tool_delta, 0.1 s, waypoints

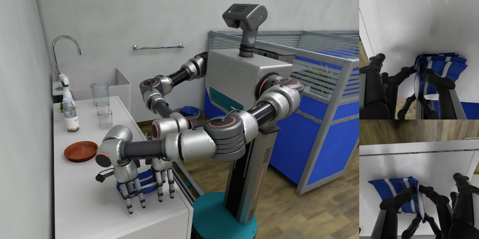R -56 622 669, -9 100 -4, 47 0 -88, 0, tips 0 -14 145, 23 78 145, 0 4 147, -23 78 145. L -153 622 617, 9 99 5, -47 0 88, 0, tips 0 8 144, 23 -78 145, 0 -10 146, -23 -78 145. Base. Camera 663, 2 46 89, 100 -5 0

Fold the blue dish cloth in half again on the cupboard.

R500523516499499500499t500511496i500501500m500484491r500500500 L503476516500500500501t500490495i500500500m500514494r500501500
